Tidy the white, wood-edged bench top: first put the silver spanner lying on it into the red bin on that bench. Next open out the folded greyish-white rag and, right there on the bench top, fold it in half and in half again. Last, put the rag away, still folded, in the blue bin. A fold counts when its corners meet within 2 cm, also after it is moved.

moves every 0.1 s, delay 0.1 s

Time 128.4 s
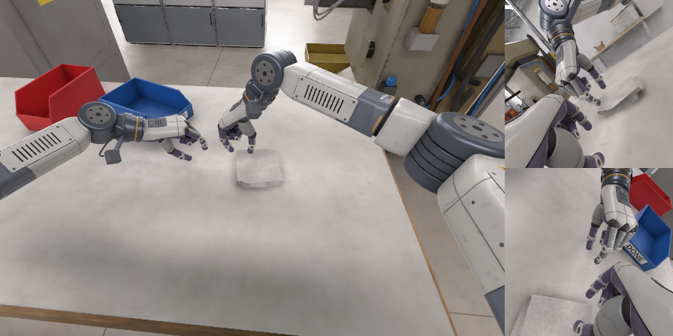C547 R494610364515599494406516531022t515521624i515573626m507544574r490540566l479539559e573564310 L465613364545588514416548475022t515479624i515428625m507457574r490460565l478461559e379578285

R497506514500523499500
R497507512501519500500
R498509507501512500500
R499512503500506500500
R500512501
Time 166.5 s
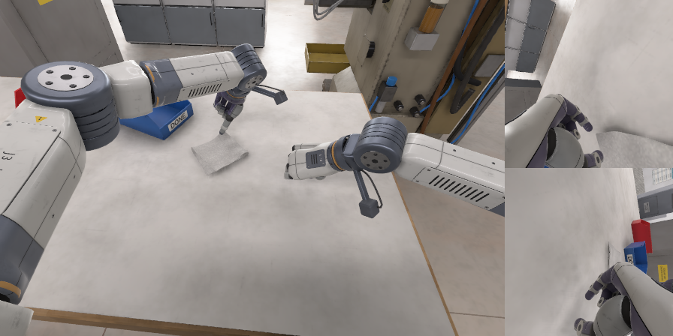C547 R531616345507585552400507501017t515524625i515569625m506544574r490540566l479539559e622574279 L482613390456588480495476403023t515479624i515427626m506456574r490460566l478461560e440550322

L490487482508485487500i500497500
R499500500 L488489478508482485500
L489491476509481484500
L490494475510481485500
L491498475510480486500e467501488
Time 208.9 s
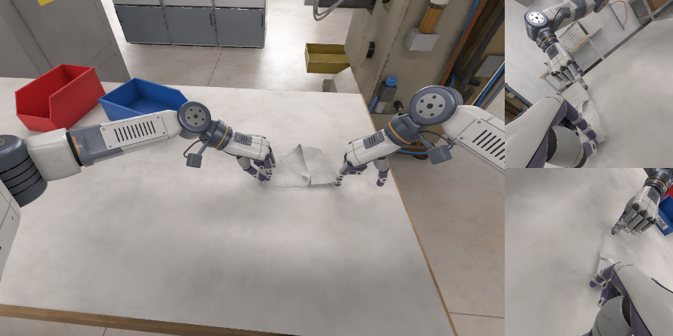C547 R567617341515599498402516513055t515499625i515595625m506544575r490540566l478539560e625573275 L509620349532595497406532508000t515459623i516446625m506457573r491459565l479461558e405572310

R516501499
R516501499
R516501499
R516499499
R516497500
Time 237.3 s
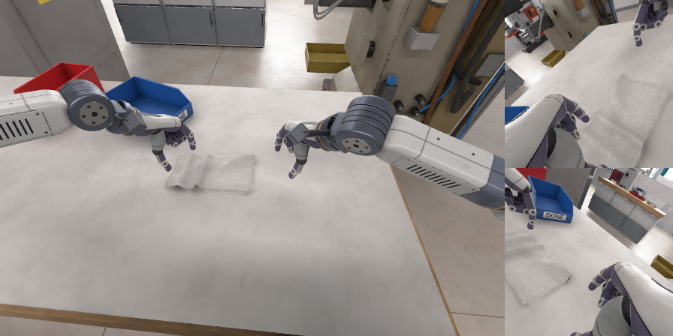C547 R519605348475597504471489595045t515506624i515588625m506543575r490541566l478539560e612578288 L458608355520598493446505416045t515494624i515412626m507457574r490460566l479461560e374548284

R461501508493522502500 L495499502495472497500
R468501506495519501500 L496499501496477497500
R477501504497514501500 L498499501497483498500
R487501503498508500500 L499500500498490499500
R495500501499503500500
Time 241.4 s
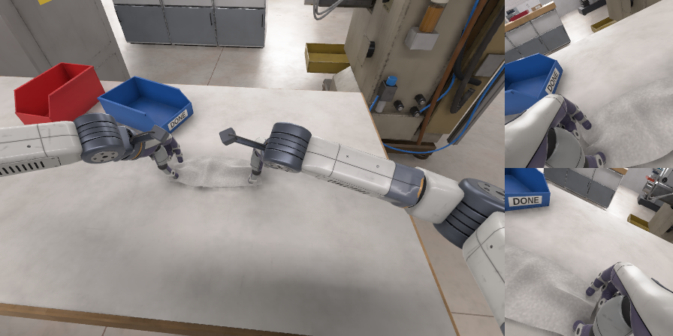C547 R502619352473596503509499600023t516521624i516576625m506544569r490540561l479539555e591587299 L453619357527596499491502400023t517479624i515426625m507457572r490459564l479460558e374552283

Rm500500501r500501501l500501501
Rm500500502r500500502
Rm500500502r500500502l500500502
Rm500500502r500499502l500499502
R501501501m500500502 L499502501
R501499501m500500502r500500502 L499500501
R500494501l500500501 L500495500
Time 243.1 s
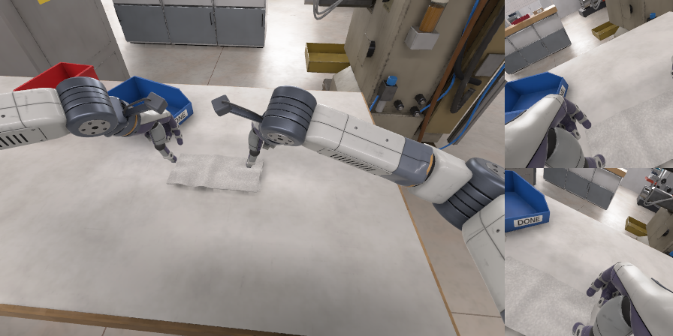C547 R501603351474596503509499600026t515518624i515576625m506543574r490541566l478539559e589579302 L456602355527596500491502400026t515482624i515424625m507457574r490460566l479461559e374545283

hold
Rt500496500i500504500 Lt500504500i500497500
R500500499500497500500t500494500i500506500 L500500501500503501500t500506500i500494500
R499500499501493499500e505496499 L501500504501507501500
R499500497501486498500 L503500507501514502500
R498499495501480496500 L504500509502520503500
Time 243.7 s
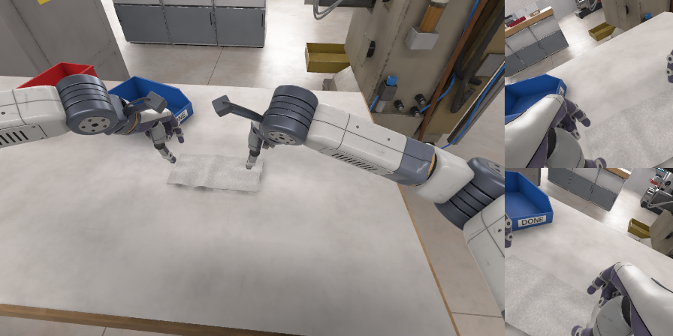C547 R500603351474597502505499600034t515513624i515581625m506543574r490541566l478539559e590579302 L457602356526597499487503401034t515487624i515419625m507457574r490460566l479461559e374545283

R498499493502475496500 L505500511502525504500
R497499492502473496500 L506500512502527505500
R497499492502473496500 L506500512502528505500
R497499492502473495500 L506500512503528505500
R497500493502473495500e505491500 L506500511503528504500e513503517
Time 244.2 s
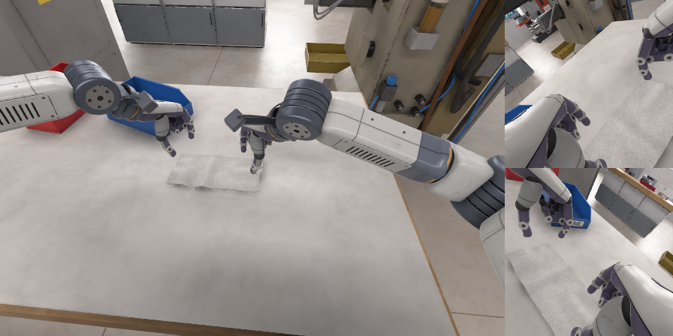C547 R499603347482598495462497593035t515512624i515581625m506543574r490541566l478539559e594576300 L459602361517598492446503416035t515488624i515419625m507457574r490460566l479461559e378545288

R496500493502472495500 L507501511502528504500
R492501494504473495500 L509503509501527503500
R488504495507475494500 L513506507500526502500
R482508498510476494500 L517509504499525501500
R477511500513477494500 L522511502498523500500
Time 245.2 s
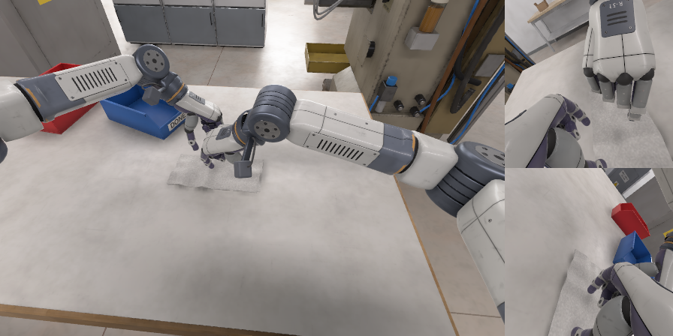C547 R484609345503598522404497527035t515512624i515581625m506543574r490541566l478539559e584574306 L475610366501599483400500491035t515488624i515419625m507457574r490460566l479461559e403555310

R488506501508489497500 L513506499498511500500
R494503500504494498500 L506503499499506500500
R497501500
hold
hold
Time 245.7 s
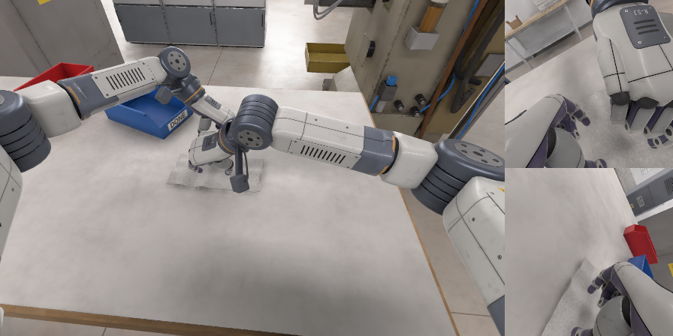C547 R478612346503594534400500509035t515512624i515581625m506543574r490541566l478539559e579574307 L481612366498598480400500509035t515488624i515419625m507457574r490460566l479461559e412557315

R501503499 L500503500
R501507499 L501507501
R501512499 L501511501
R501515500 L501514500
R500515500 L500515500
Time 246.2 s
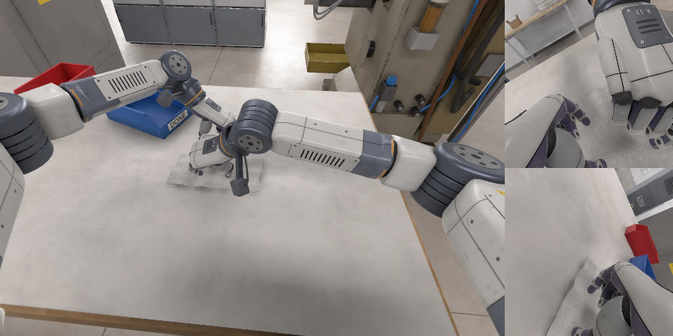C547 R478615346503594534400500510035t515512624i515581625m506543574r490541566l478539559e579576307 L481615366499598480400500509035t515488624i515419625m507457574r490460566l479461559e413559315

R500513499 L500514500
R500510499 L500509500
R500507500 L500507500
hold
Rt502500501
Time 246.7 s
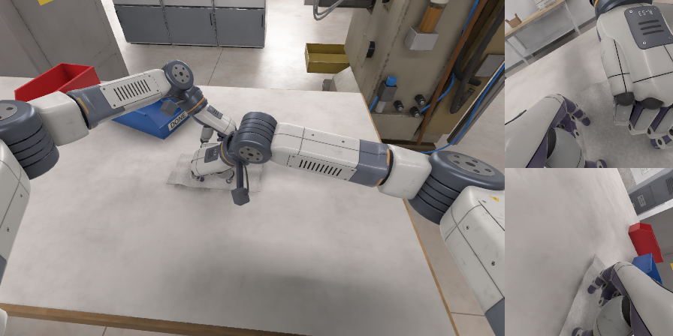C547 R478620346503594535400500510035t513512624i514582625m506543574r490541566l478539559e579579306 L481620367498598481400500509036t515488624i515419625m507457574r490460566l479461559e413562316

Rt503500501i501500501 Lt500499500
L499507500
hold
R501508501t504500500 L499508500t499498500
L499509500499500500500
R501509502
Rt505501501
Li500500501
Rt506501501i502501500
Rt504505500i501495500 Lt500494500i500505500
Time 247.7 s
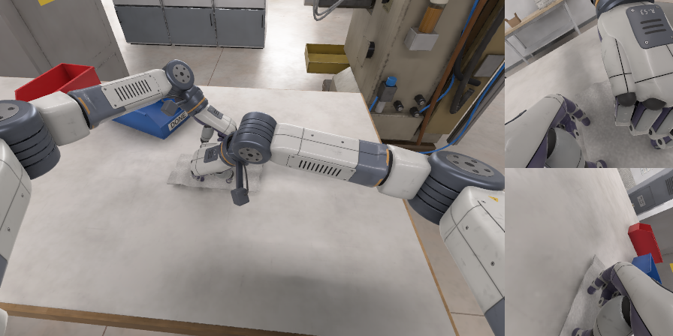C547 R478620346503594535400500510035t513512624i514581626m506543574r490541566l478539559e579579307 L481620367498598481400500509036t515489624i515419625m507457574r490460566l479461559e413562316

Rt502505500
R501509501 Lt500495500
Ri501495500 Lt500495500i500505500
Ri501495500 Li500505500
Ri501495500
Rt503500500i501494500 Lt499500500i500505500
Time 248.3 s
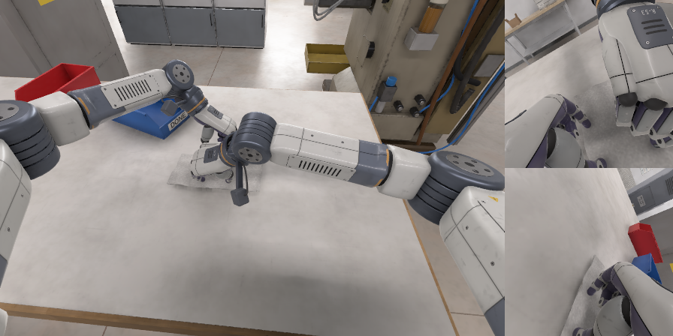C547 R478620346503594535400500510033t512513624i514578626m506543574r490541566l478539559e579579307 L482619367498598481400500509032t516486624i515423625m507457574r490460566l479461559e413562316

Li500505500
Ri501494500 Li500505500
Ri501494500 Li500505500
Ri501494500 Li500506500
Ri501493500
Ri501493500 Li500506500
Ri501492499 Li500506500
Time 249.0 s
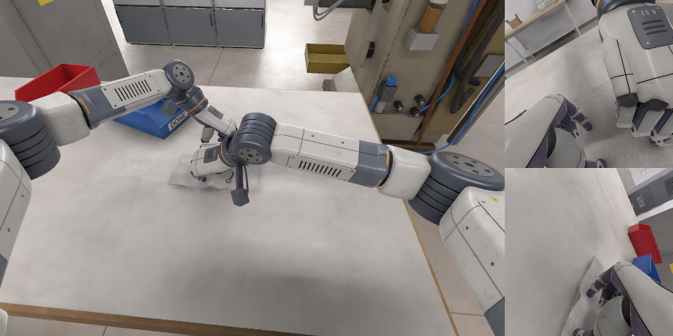C547 R478620346502594535400499509032t512512624i514574626m506543574r490541566l478539559e579579307 L482619367499598481400500509030t515487624i515429626m507457574r490460566l479461559e413562316

Ri501492499 L497510501i500506500
Ri501492499 Li501507499
Ri501494500 Lt500492500i501508498
Ri501494500 Lt501476496i503522492m500500498r500500498l500499498
Ri501494500 Lt503462490i506532485m500500497r500500497l501500497
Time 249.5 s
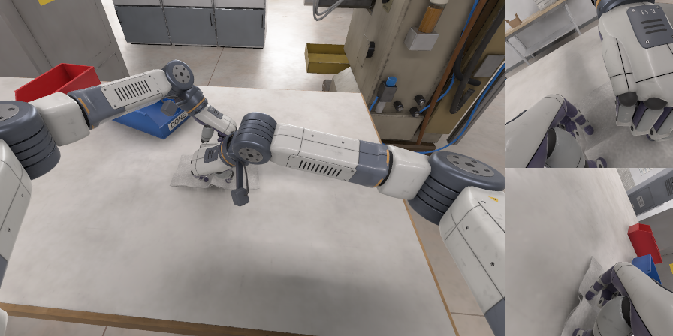C547 R478620346502594535400499509029t512512624i514569626m506543574r490541566l478539559e579579307 L481620367498598481400500509023t516485624i516438624m507457574r490460566l479461559e413562316

Ri501493500 Lt502460486i506530483m500500497r500500497l501500497
Ri501493500 Lt501472489i504520489m500500497r500500497l501499497
Ri501492499 Li504521489m500500497r500500497l501499498
Rt502504500i501494499 Lt502471488i505522488m500500497r500500497l500500498
Rt503519498i503481494m500500498r500500498l501500499 Lt502469486i505525485m500500497r500500497l500500498
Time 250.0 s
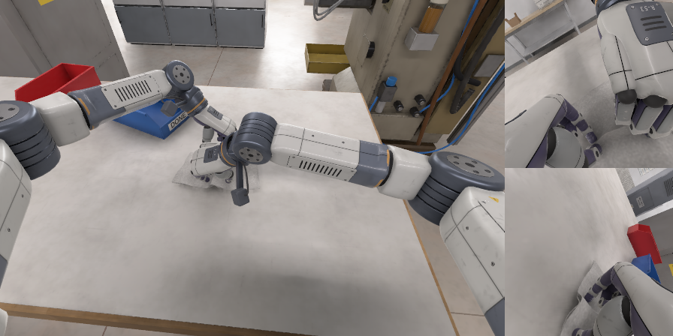C547 R478620346502594535400499509027t513512624i515565626m506543574r490541566l478539559e579579306 L481620367498598481400500509000t517468622i518454620m507457569r490460561l479460555e413562316

Rt504534492i506469486m500500497r500500497l501500497 Lt502467485i505526484m500500497l500500498
Rt506542486i508463479m500500497 Li506527484m500500497r500499497l500499498
Rt507533487i506473484m500500497r500500497l500500497 Lt502465484i506528483m500500497
Rt507528489i505477487m500500497r500500497 Lt502464483i506528482m500499498l500499499
Rt507529488i505476486m500500497l500501498 Lt502462483i506529482r499499499l500499499
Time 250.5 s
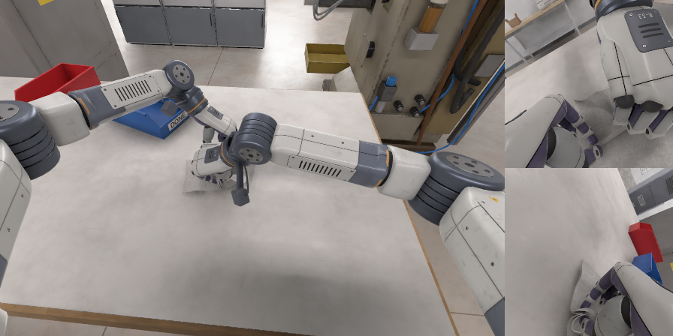C547 R478620347503594535400500510000t511531622i518545620m506543570r491540562l479539556e579579306 L482620367498598480400500509000t518470623i518456622m507457564r490459557l479459552e413562316

Rt508531487i506475485m500500497r499500497l501501498 Lt503461482m500499499
Rt508534485i506473483m500500497l501501498 Lt503459482i507529481r500499499
Rt508535485i506472483m500500497r500501497l500501498 Lt503458481i507529480r500498499
Rt508536484i506471481m500500497l500500498 Lt503457480i507529479
Rt509538483i507470479r500501498l500501498 Lt503454479i507531477
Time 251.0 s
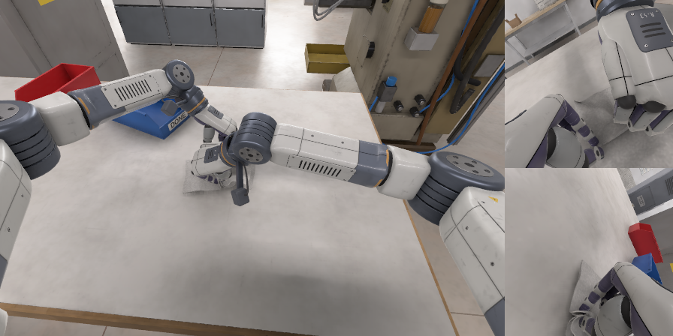C547 R478620347503594535400499510000t510530623i518542622m506543565r490541558l479541553e579579307 L482619367499598481400500509001t518473624i518458622m507455563r490457556l478458551e413562316

Rt509539482i507470478m500501498
R501507501r499501499l500501499 L497509501
R501504501t509542481i507470477m500501499 L497507501t503454478
R501500501r500501499 L498504502
R501494501r500501499e501492502 L498498502
R500487501 L498490501
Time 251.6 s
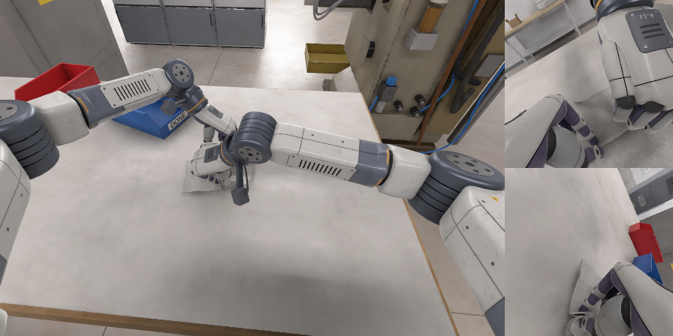C547 R478620346503594535400500510000t510530623i518542622m506545563r490542556l478542551e579578306 L482619366498598480400500509000t517471625i518457623m507455563r490457556l478458551e413561316

R498479500 L500481500e498488500
R497473499 L502473499e500484502
R496468499 L504470499t504455478e500483501
R496467500 L504468500
R497465501 L505466500
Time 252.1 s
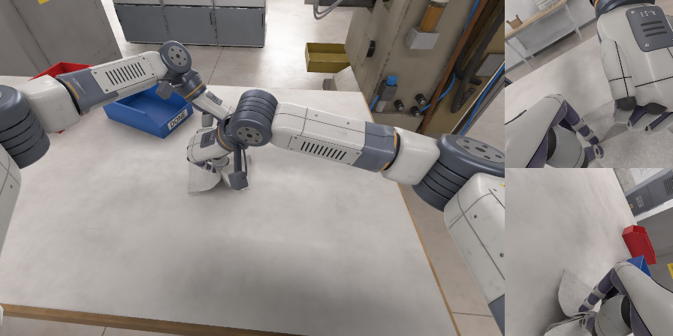C547 R478608346503594534400500510000t510531623i518542622m506545563r490543556l478542551e579571308 L482608366498598480400500509000t517471625i518456623m507455563r490457556l478458551e413555316

R500465500 L507467500
R505466499 L510467499
R511468498 L514468499e510483503
R519475498 L520475499e513484503
R525483498 L525483499
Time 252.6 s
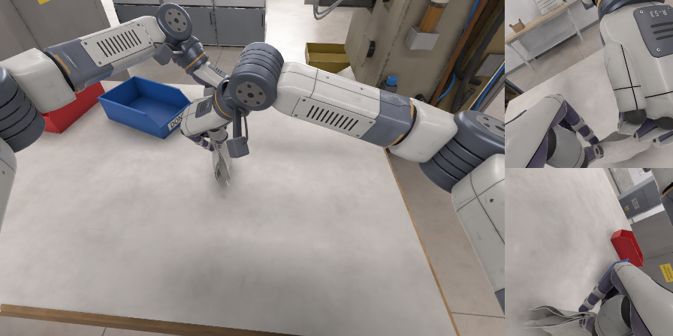C547 R479591346503594534400500510000t510531624i518542622m506545563r490543556l478542551e579562309 L487591365498598480400500509000t517471625i518456623m507455563r490457556l478458551e415547316

R530490497 L531491498
R533494497e528497490 L533495498
R533496497e530498488 L534496497
R529496497 L530496498
R521498498 L521498498
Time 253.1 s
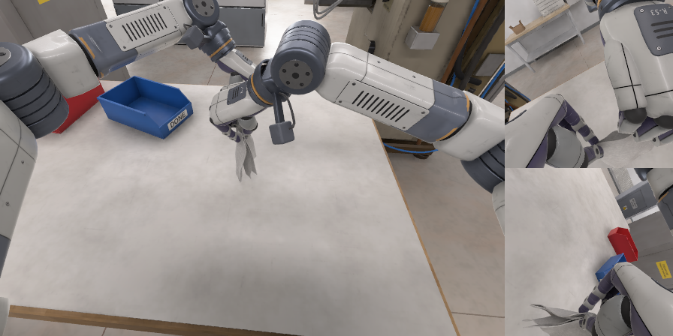C547 R495585345503594534400500510000t510531624i518542622m506545563r490543556l478542551e592560304 L502585364498598480400500509000t517471625i518456623m507455563r490457556l478458551e425544319

R513499499 L513499499
R505500499 L506500500
hold
hold
hold
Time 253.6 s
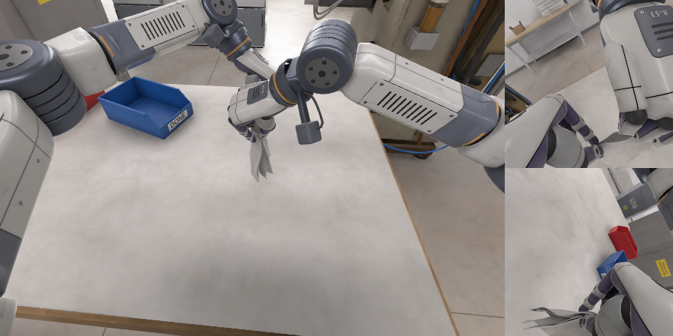C547 R501584344503594534400500510000t510531624i518542622m506545563r490543556l478542551e598560302 L509585363498598480400500509000t517471625i518456623m507455563r490457556l478458551e430544320

hold
hold
hold
hold
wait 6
R497504500500500497500 L497504501500500497500i508533476
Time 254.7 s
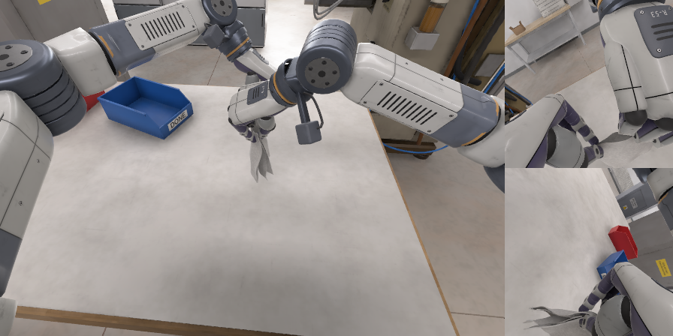C547 R501584344503594534400500510000t510531624i518542622m506545563r490543556l478542551e598560302 L509585363498598480400500509000t517471625i518456623m507455563r490457556l478458551e430544320

R495509501500500493500 L495508501500500493500
R490517502499499488500 L490514501499500488500
R486523502498499484500 L485518502499500484500
R482524502499500485500 L480520502499500485500e473526494
R477521502499500488500 L477518502499500488500e476521493
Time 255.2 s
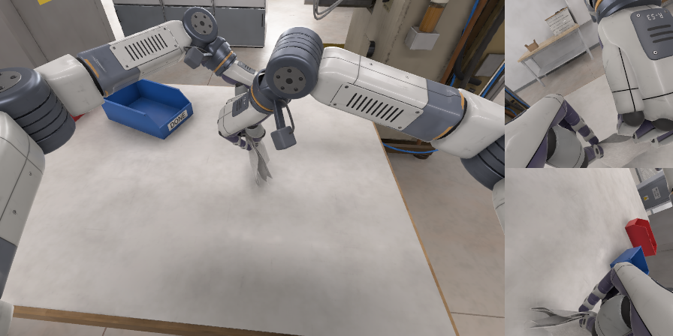C547 R498592345520592532402518509000t509531623i518542622m506545563r490543556l478542551e590558305 L505591364516596479402518509000t517470625i518456623m507455563r490457556l478458551e422552319

R473518501500500492500t510541481e465497511 L474515502499501492500e481517493
R471514502500500495500 L472514503499501495500e483514492
R471514502500500497500 L471514503500500497500e484510493
R471518501500500498500 L471518502500500498500e485511493
R472521502500500498500 L473520503500500498500e487512493
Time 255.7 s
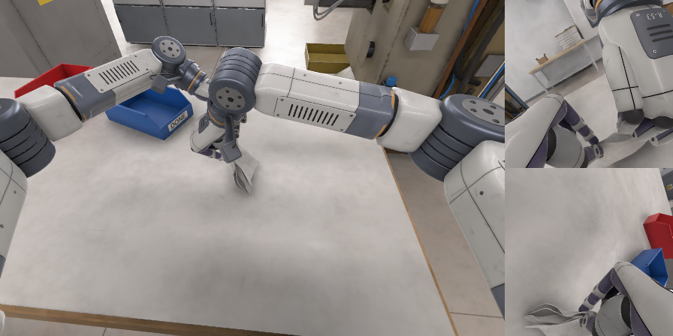C547 R484601346531590532405529509000t509532624i518543623m506545563r490543556l478542551e573557311 L491599365527594478405529509000t517470625i518456623m507455563r490457556l478458551e412560315

R473522503500500497500 L475521503499500497500e490512494
R475523502500500497500 L475521503499500497500
R476522501500500497500 L476521502500500497500
R479519501500500497500 L480518502500500497500
R482515501 L484514502500500497500
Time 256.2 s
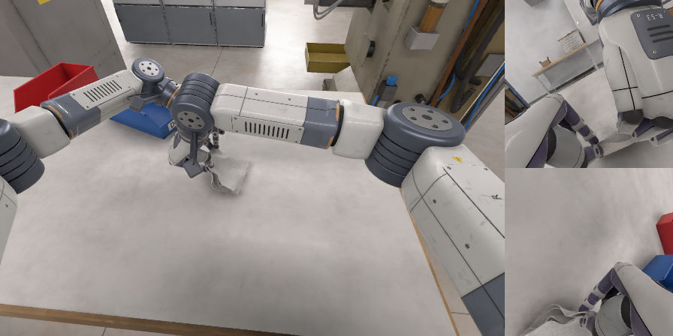C547 R472611347536588531407535509000t509532624i518543623m506545563r490543556l478542551e557561312 L478610366532592477406534509000t517470625i518456623m507455563r490457556l478458551e406567311

R486513500500499498500 L487511502500500497500
R489511500500499497500t511541480 L488509501500500498500
R491507500 L491507501500500498500
R493505500500500499500 L494504501
L498502501
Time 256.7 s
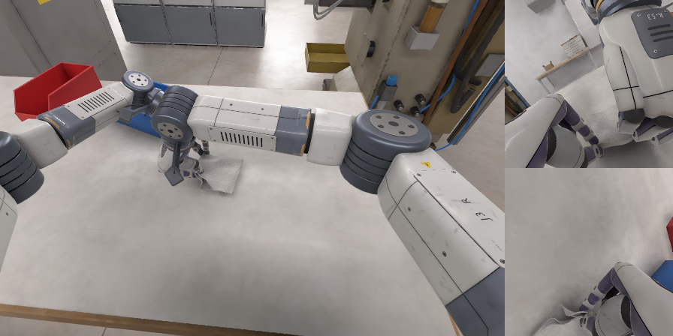C547 R465617348539587531408538509000t509532624i518543623m506545563r490543556l478542551e548563311 L472615367536590477408539508000t517470625i518456623m507455563r490457556l478458551e404571309

hold
hold
hold
L500500500
L498501500
L496502500
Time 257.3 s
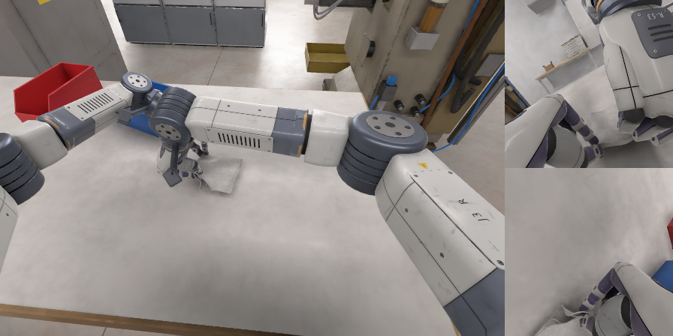C547 R465617348539587531408539509000t509532624i518543623m506545563r490543556l478542551e546564311 L471615367536590477408539508000t517470625i518456623m507455563r490457556l478458551e404571309

Rt510540481i507469477 L495503499t503456479
Rt509531488i504480487m500500502r500499502l500499501 L495503499t502465486i505522486m500500503r500501502l500501501
Rt507511497i500504499m500499506r500499503l501498505 L496503500t499486496i500497499m500502507r500503506l501501503
Rt507497501i497522503m500497509r500498508l500499506 L497502500t498501499i497480502m499500508r500502508l501502507
Rt507494501i496524502m500499508r500499505l501498507 Lt498504499i497478501m499500506r500501507l500501504
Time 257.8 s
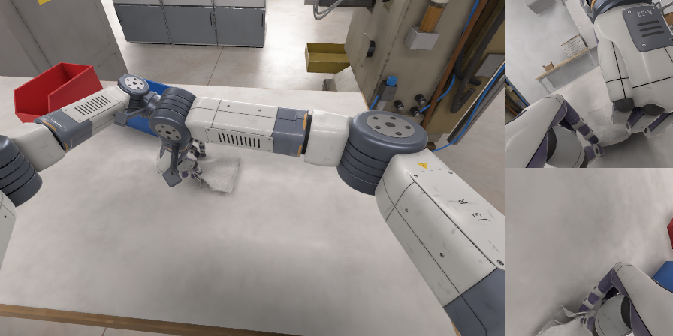C547 R465617347539587531408538509000t508533623i518544623m506544565r490542558l478541552e547564311 L469616367536590477408539509000t517469625i518454624m507456566r490458558l478459552e403572309

Rt506492501i496522501m500501506l500499504 Lt499508500i498480501m500500505
Rt502496500i499508500m500501502r500500502l501499503 L499500500t499504500i499492500r500500502l500500502
R499498500t500499500i500500501m500500501r500500502l500500501 L499498500t500501500i500500501m500500502
R499495500r500500502 L499495501
R499490500i500497500r500500502 L498490501l501500501
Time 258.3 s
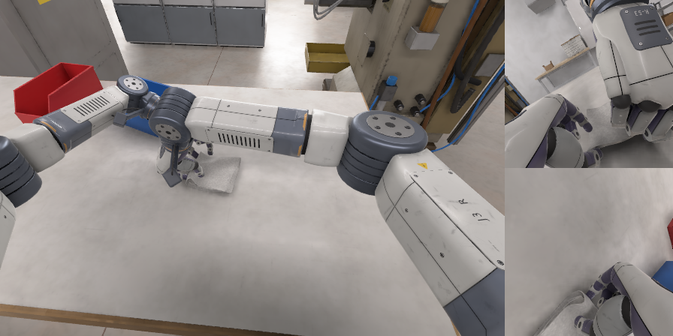C547 R465617347539587531408538508014t516527624i515569625m507543574r490541564l479539559e546564311 L468616367536590477408539509014t515473624i515431625m506457574r490459565l478461558e403572308

R499486499 L497486501e498490502
R500483499500500502500 L495482500500500502500l500500501
R503482499499500505500t499494500i500506500 L493480500501500505500
R510484501498501511500e527496503 L489478498504500511500
R516485502497501517500e543501502 L485476497506499516500
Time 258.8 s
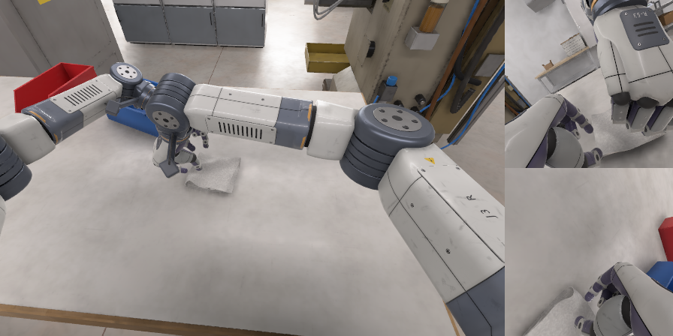C547 R465610347536588531407536508014t515526624i515568625m507543574r490541566l478539559e548561311 L466609367533592478407536509013t515473624i515433626m506456574r490459566l478461559e401567308

R523488503496502520500e551511499 L481476495506498519500
R526490503495502521500e552519495 L478476492506496520500
R529495507494503517500e545518493 L474477488506493516500
R531498511494504511500 L470477485505489511500
R532500513492505505500 L466479481504484506500
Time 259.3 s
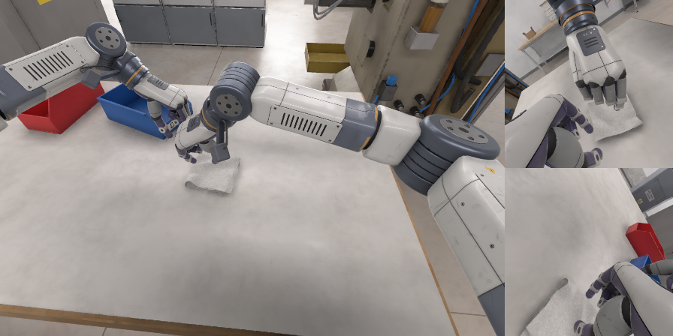C547 R475604349507597523401504510022t515521624i515572625m507543574r490541566l478539559e572566310 L454597364504599489400505505013t515473624i515433626m506456574r490459566l478461559e391553302

R533502514491506502500 L466480479503482502500
R534503516491506501500 L466480478503481501500
R535503517492506500500 L466479478503481501500e470492456
R535503516492506500500 L467480478503482500500
R531503513493505500500 L471482480503484500500
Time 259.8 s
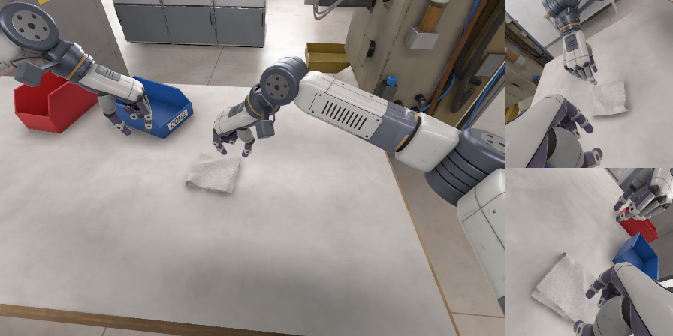C547 R493605356503600508402501520022t515521624i515572625m507543574r490541566l478539559e584569306 L436586354500600496404499473013t515473624i515433626m506456574r490459566l478461559e373548282

R524503511494504500500 L477486485502487500500
R515501507496503500500 L485491491501492500500
R507501505 L492496496500496500500
R502500502
hold
